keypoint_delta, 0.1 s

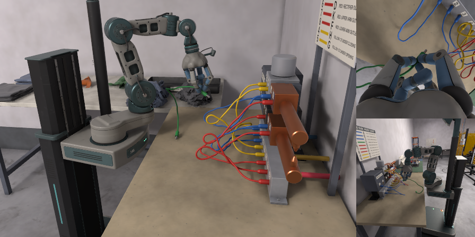R 85 387 1283, 19 98 -9, -35 -2 -94, 3, tips 0 -11 159, 21 0 155, 0 11 157, 23 0 98. Base. Camera 601, -1 38 93, 100 2 0

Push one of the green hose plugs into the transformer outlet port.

R534510482515496495521496503t500509495i498500499m500492496r500500501 B500500500
